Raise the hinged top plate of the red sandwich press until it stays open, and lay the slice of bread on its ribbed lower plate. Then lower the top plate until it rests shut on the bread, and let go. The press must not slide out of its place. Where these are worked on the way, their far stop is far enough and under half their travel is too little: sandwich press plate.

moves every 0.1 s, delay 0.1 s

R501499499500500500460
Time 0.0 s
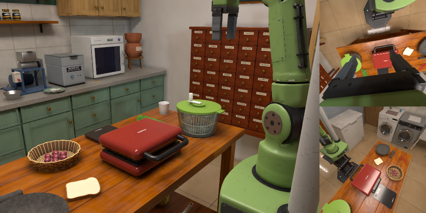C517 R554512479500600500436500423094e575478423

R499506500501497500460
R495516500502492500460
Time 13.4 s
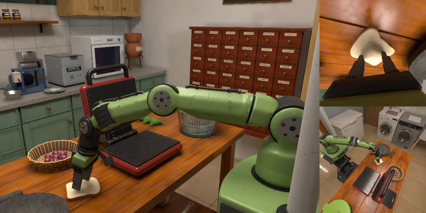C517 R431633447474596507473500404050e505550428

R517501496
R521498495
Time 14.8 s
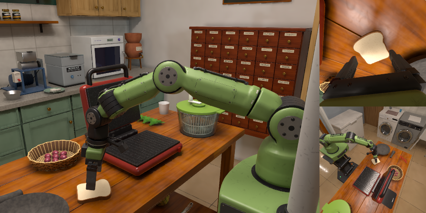C517 R444625443486599502505502400094e508535430

R503494500500485493500
R503494500500485494500
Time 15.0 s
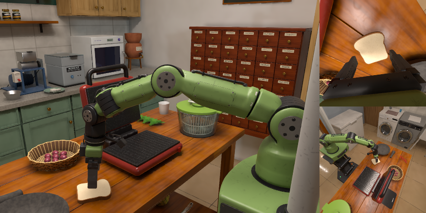C517 R444623443491600500517502401094e507537429

R502494500501486494500
R502495500501488495500
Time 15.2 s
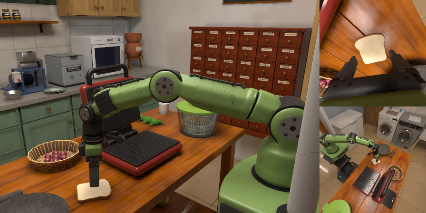C517 R444622443496600500528501404094e506540427

R502496500500492497500
R502497500500496498500
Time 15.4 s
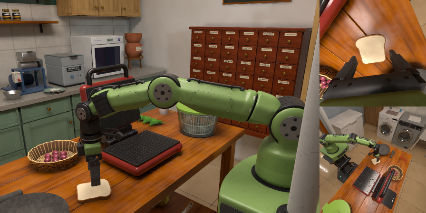C517 R444622443499600500536500407094e505543426

hold
hold
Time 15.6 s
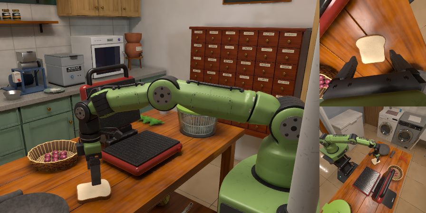C517 R444621443500600500538500407094e505544425

hold
R500512501500502501500
R498525502500503501500
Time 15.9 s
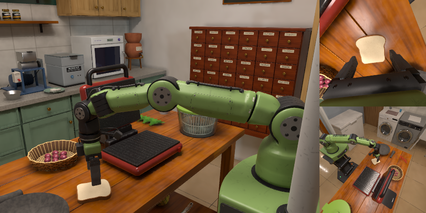C517 R444621443501600500538500407094e505545425

R498530502500503500500
R499526501500502500500
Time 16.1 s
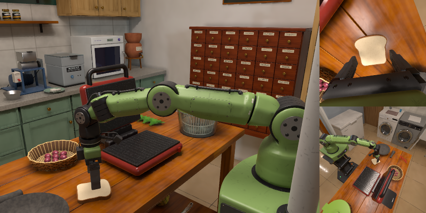C517 R444627443500600500535500406094e504550426

R501521500
R502515499
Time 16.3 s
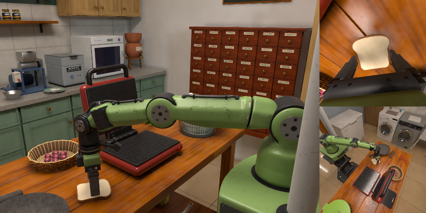C517 R443633443501600500534500406094e504558425

R502508500
hold
